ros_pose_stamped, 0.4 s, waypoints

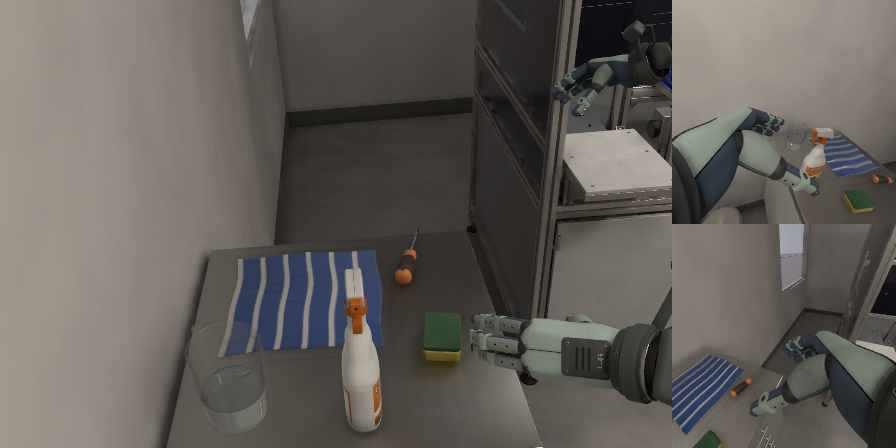R 243 -479 389, 76 6 -65, 5 -100 -4, 80, tips 13 -7 104, 18 85 105, 3 86 105, -10 86 102. L 450 40 377, 11 -86 -49, -99 -7 -11, 81, tips 13 10 103, 18 -89 104, 3 -89 105, -11 -90 102. Camera 622 546 838, 2 -84 -54, -100 3 -8
right_pose: {position: {x: 0.2432, y: -0.4789, z: 0.3893}, orientation: {x: -0.907, y: -0.015, z: -0.419, w: 0.028}}
right_gripper: {position: 0.0802}
right_thumb: {thumb_x: 0.0126, thumb_y: -0.0073, thumb_z: 0.1042}
right_index: {index_x: 0.0177, index_y: 0.0853, index_z: 0.1054}
right_middle: {middle_x: 0.0033, middle_y: 0.0858, middle_z: 0.1052}
right_ring: {ring_x: -0.0105, ring_y: 0.0858, ring_z: 0.1023}
left_pose: {position: {x: 0.4498, y: 0.0396, z: 0.3774}, orientation: {x: 0.610, y: -0.611, z: 0.400, w: 0.307}}
left_gripper: {position: 0.0806}
left_thumb: {thumb_x: 0.0126, thumb_y: 0.0103, thumb_z: 0.1033}
left_index: {index_x: 0.0178, index_y: -0.0890, index_z: 0.1043}
left_middle: {middle_x: 0.0033, middle_y: -0.0895, middle_z: 0.1053}
left_ring: {ring_x: -0.0106, ring_y: -0.0901, ring_z: 0.1021}

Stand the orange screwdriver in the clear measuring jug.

right_pose: {position: {x: 0.2987, y: -0.4860, z: 0.3302}, orientation: {x: -0.929, y: -0.122, z: -0.350, w: -0.003}}
right_gripper: {position: 0.0626}
right_thumb: {thumb_x: 0.0127, thumb_y: 0.0037, thumb_z: 0.1056}
right_index: {index_x: 0.0177, index_y: 0.0774, index_z: 0.1056}
right_middle: {middle_x: 0.0033, middle_y: 0.0776, middle_z: 0.1052}
right_ring: {ring_x: -0.0105, ring_y: 0.0777, ring_z: 0.1022}
left_pose: {position: {x: 0.4509, y: 0.0388, z: 0.3767}, orientation: {x: 0.610, y: -0.611, z: 0.400, w: 0.307}}
